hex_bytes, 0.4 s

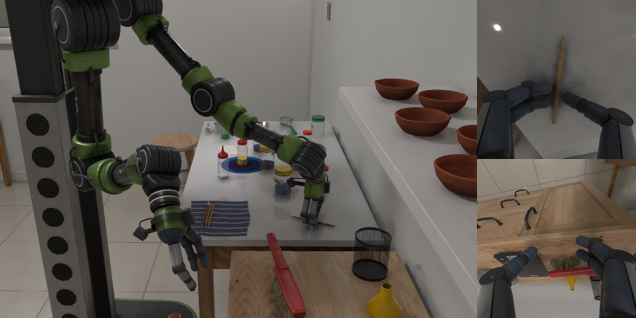R -95 588 853, 37 92 -11, 12 7 99, 59, tips 0 -39 145, 12 38 147, -12 38 147. L 215 721 1306, 0 100 0, 46 0 89, 14, tips 0 16 129, 12 -15 131, -12 -15 131. Base. Camera 728, 0 37 93, 100 1 0

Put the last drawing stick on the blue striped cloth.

8008008008008008008828008008008008008008008008007FB7FC852800800800E3B800800800800800800800800800800800800
